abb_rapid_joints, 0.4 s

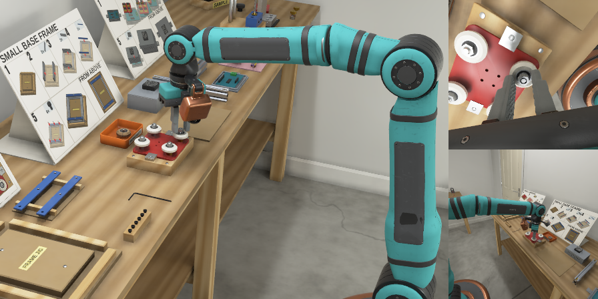R joints 0 4 97 0 78 -139, 700 1 78, 0 0 -100, -65 -76 0, 22. Camera -22 1576 944, 31 -82 -47, -92 -39 7
MoveAbsJ [0.0,4.3,97.2,0.0,78.4,-139.3], vmax, fine, tool0;
g_MoveTo 22.0;

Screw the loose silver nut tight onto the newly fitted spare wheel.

MoveAbsJ [0.0,4.4,97.1,0.0,78.5,-139.4], vmax, fine, tool0;
g_MoveTo 0.7;
